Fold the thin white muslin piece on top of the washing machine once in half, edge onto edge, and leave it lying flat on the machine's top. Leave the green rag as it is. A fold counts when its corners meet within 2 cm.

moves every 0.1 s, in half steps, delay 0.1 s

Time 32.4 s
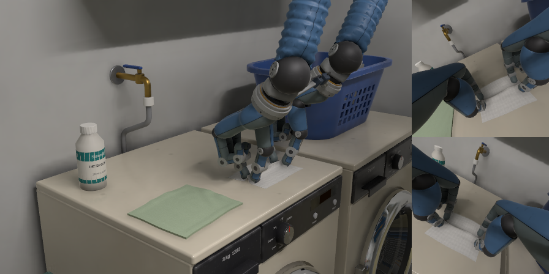C517 R548609559493599488421501562001t527554697i530593698m511570607r482566594e640460589 L524609529510599511578499438000t527441697i530410699m511430611r482434599e578444510

R507500497m500501496r500502497 Lt500494499i501506499m500500496r500499496
R509500496t500504499i500497500m500501497 L507500497498500500500
R507498497m500502498r500502498 Lm500500495r500499496
Rt500502500 Lt500495499i500504499m500500495r500499496
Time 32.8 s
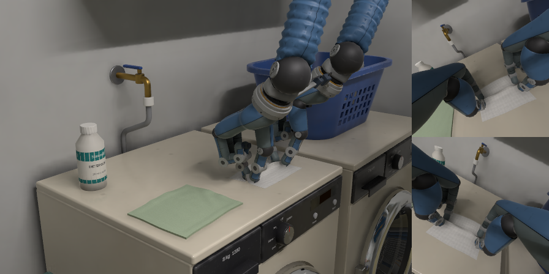C517 R548609559492599488421501562000t527559696i530589698m511571602r482568591e640461589 L524609529509599511578499438000t527438696i530413699m511430607r481433595e579444510

Rt500502500i500498500m500501499 Lm500499496r500499496
Rt500502500 Lm500499497r500499497
R504498499t500502500i500497500 Lt500495499i501505499m500499498
Ri500499500 Lr500499499
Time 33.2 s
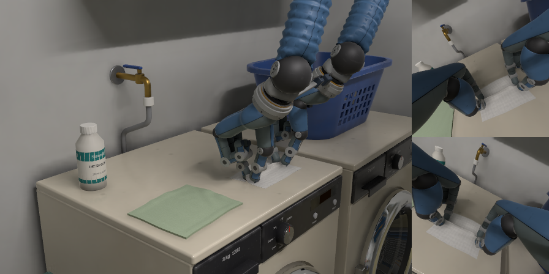C517 R548609558492599488421501562000t527561696i530587698m511572601r482569591e640461589 L525609529509599510578499438000t527438697i530413699m511428602r481432591e579444511

Rt500500501r500500499 Lt500494498
L506502499t500493498i501506498
hold
Rt500502500i500498500
Rt500503499i501497499
Rt500503499i501496499
Rt500504499
hold
hold
Ri500496499
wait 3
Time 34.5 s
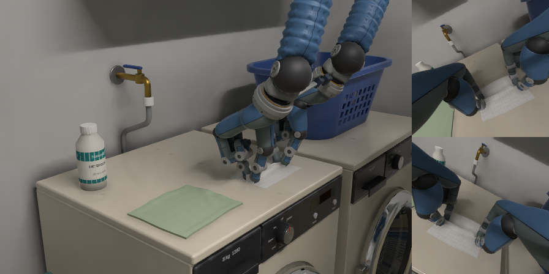C517 R549609558492599488421501562000t527563697i531586699m511572601r482569590e640460589 L525609529509599510578499438000t527438697i531413699m511428602r481431590e579444511

hold
Ri501496499
hold
hold
Rt500505499
Ri500496499
hold
Ri501495499
Ri501494498
Rt500506498
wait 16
L504500499
hold
R504496499 L504498499
L504496499
R502492500 L504494499
R502490500t500503499i500497499 L504490499
R502484500t499500500i500499500m500499501r500500501 L504486501t500496499i500503499
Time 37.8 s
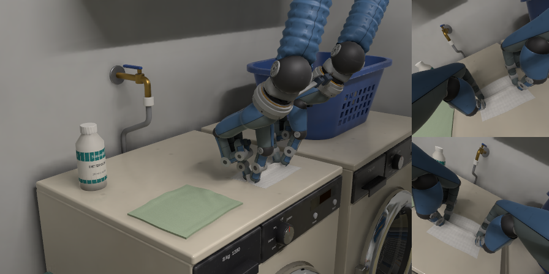C517 R548609558492599488421501562000t527563697i531585699m511572601r482569590e640460589 L525609529509599510578499438000t527438697i531413699m511428602r481431590e579444510

R504480499m500499503r500499503 L504480501t500499500i500501500m500500501r500501501
R504478499m500499504 L504476501m500500502r500501502
R502476500t500501500r500499503 L504476501t500498500m500501503r500501503
R502482500m500500502 L504480501m500501503r500501503
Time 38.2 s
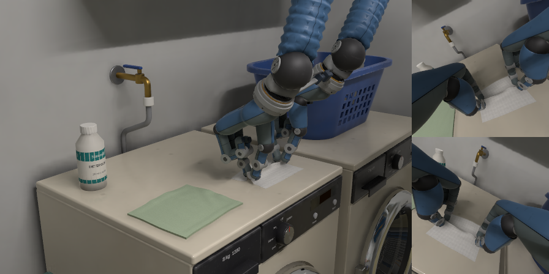C517 R548606558492599488421501562000t526562697i530585699m511571605r482568593e641458589 L525606529509599510579499438000t526439697i530413699m511429604r481432592e580441509

Rt500503499i500498499m499500500
Rt500502501i500499501m499499514r500497513 Lt500497499m500500502
Li500502499r500500501
Rt500502501m500500511
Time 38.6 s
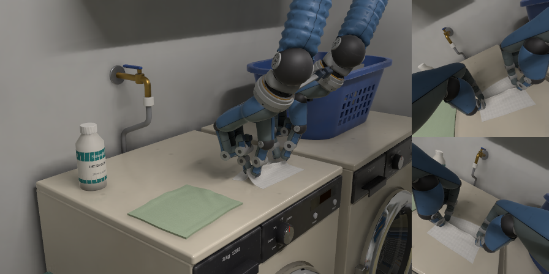C517 R548605558492599488421501562000t526562698i530586700m510570617r482564604e641457589 L525605529509599510579499438000t526438697i530413699m511429606r481433594e581440509

Rt500501499i500498499
Rt501504499i501495499m500500498r500500498
Rm500500495r500500495
Rm500499495
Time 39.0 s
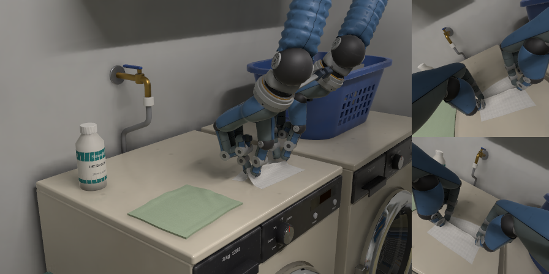C517 R548605558492599488421501562000t526563698i530585700m510570618r482565605e641457589 L525605529509599510578499438000t526438697i530412699m511429607r481433595e580440509

Rm501500495r500500496
Rm500500496r500501497
Rt500504499r500501497
Rr500501498
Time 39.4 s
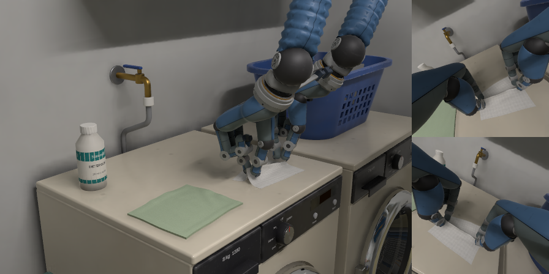C517 R548605558492599488421501562000t526563698i531584701m511570611r482565599e641457589 L525605529509599510578499438000t526438697i530412699m511429607r481433595e580440509

Rm500500499
Ri500497499
hold
hold
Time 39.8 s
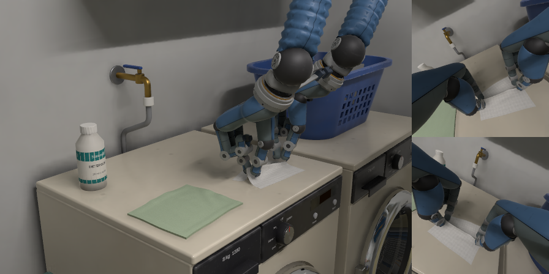C517 R548605558492599488421501562000t526563698i530584700m511570611r482566598e641457589 L525605529509599510578499438000t526438697i530412699m511429607r481433595e580440509

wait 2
Ri501498499
Rt501503498
hold
Rt500502499
hold
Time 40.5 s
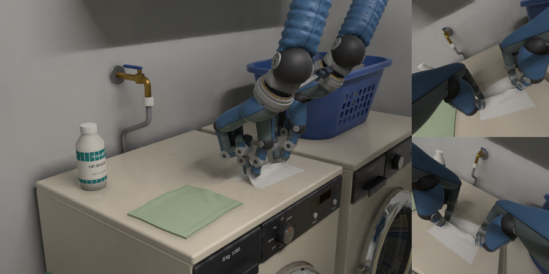C517 R548605558492599488421501562000t527563697i531585700m511570610r482566598e641457589 L525605529509599510578499438000t526438697i530412699m511429607r481433595e580440509

hold
Rt500503499
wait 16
Rt500502499
hold
hold
hold
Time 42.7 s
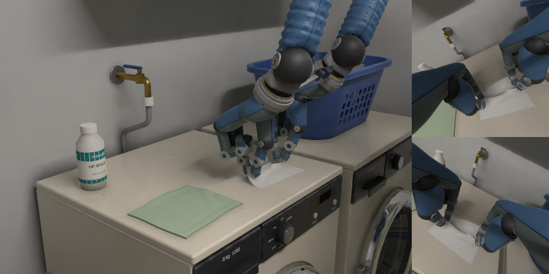C517 R548605558492599488421501562000t526562697i531585700m511570610r482566598e641457589 L525605529509599510578499438000t526438697i530412699m511429607r481433595e580440509

hold
hold
hold
hold
hold
hold
hold
hold
hold
hold
hold
hold
hold
hold
hold
Rt500503499
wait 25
Ri500499500
Rt500498500i500503500m500500502r500500502
Rt500490501i498515502m500500506r500499505
Rt500485501i498517501m500500509r500499508
Ri498514500
Rt500493500i499507499
